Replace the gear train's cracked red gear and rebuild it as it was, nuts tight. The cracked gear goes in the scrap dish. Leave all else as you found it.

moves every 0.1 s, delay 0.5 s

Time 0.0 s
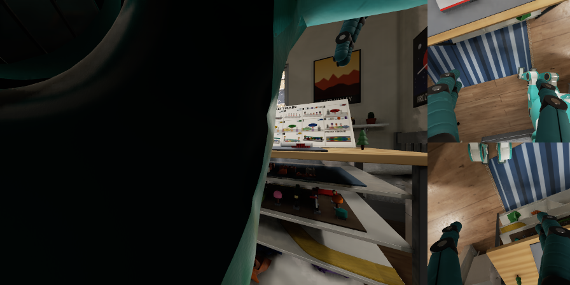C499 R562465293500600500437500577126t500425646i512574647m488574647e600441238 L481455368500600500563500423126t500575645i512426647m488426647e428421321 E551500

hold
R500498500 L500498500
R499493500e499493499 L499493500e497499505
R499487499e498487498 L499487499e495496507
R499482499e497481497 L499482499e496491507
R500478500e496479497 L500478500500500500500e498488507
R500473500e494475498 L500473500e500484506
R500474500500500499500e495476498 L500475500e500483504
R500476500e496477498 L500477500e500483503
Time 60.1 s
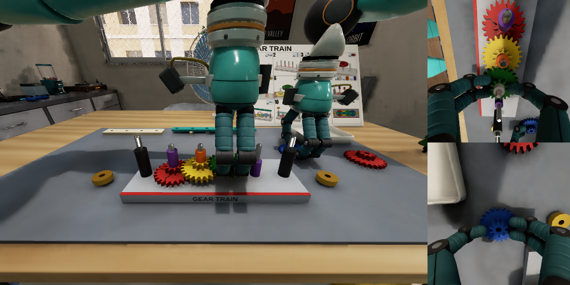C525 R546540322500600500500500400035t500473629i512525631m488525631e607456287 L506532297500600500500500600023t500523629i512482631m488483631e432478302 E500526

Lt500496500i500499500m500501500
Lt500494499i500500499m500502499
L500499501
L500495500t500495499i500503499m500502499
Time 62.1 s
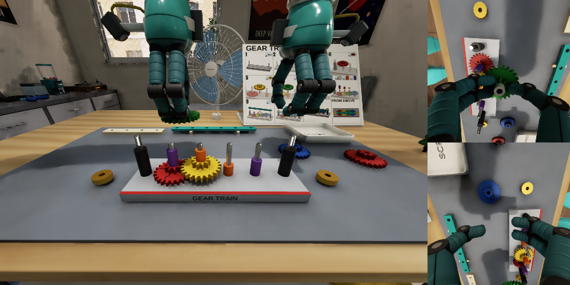C525 R529516313500600500500500400039t500471629i512527631m488528631e599444291 L482517312500600500500500600020t500522629i512487631m488485630e409470297 E500526

R466498483e467495506 L480517513
R477499489 L487512507
R487501493 L494506503
L498502502
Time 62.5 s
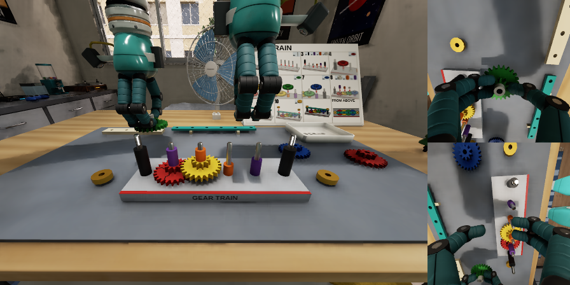C525 R507515303500600500500500400040t500471629i512527631m488528631e580443298 L465526322500600500500500600020t500522629i512487631m488485630e398473290 E500526

R499500500
hold
hold
R500504500 L500503500
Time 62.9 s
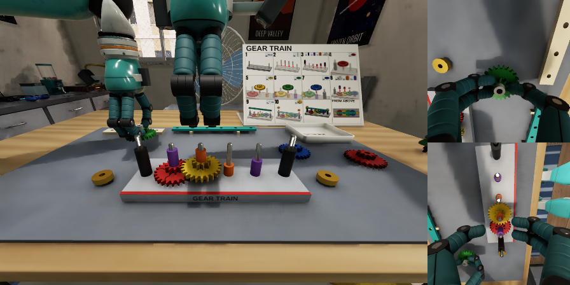C525 R496515298500600500500500400040t500471629i512527631m488528631e569443300 L458532326500600500500500600020t500522629i512487631m488485630e394475287 E500526

R499509500500501500500 L500508500
R498519500500502500500 L500514499
R498526500 L500516499
R500530500500501500500 L500514499
R500529501e497514503 L501509500i500503498
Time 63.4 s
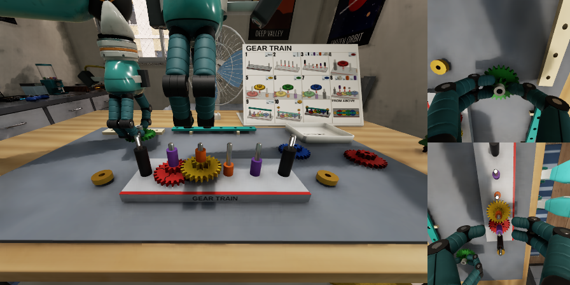C525 R496515298500600500500500400040t500471629i512527631m488528631e569443300 L458532326500600500500500600020t500522629i512487631m488485630e394475287 E500526

R500521500 Lt500499500i500501500
R500511500t500506500i500495500m500495500 Lt500501500i500499500m500499500
R500506499t500507500 Lt500502500i500498500m500498500
R500504499i500495500m500495500 Lt500504500i500496500m500496500
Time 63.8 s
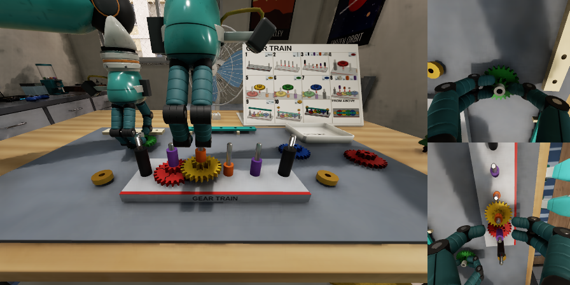C525 R495524298500600500498500400040t500471629i512527631m488528631e568449302 L458538326500600500500500600020t500522629i512487631m488485630e394478287 E500526

R500503500i500494500m500495500 Lt500505500i500495500m500495500
R500502500i500495500m500495500 Lt500505500i500489500m500491500
R500502500t500501500i500495500m500495500 Lt500501500
Rt500502500i500494500m500495500
